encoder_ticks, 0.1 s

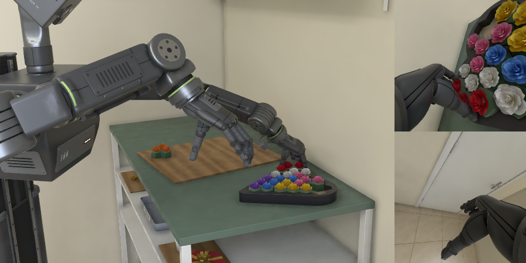R joints 113 57 -91 112 -102 81 -124, 524 -218 308, 0 0 -100, 100 0 0, 81, tips 13 -10 103, 18 89 104, 3 89 105, -11 90 102, -24 88 86. L joints 74 60 -90 76 49 -50 32, 614 457 43, -3 32 -95, -100 -7 1, 46, tips 13 1 106, 13 -77 107, 6 -38 52, -9 -36 47, -18 -35 42. Torso joints 685. Base. Camera 699 -1039 603, -24 93 -28, 97 24 -4
3332,2700,1008,3324,885,2966,637,81,13,-10,103,18,89,104,3,89,105,-11,90,102,-24,88,86,2894,2727,1020,2913,2606,1484,2418,46,13,1,106,13,-77,107,6,-38,52,-9,-36,47,-18,-35,42,685,0,0,2048

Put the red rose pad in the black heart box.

3332,2700,1008,3324,885,2966,637,81,13,-10,103,18,89,104,3,89,105,-11,90,102,-24,88,86,2894,2726,1020,2911,2608,1484,2416,47,13,2,106,13,-78,107,6,-37,53,-9,-36,47,-18,-35,43,685,0,0,2048
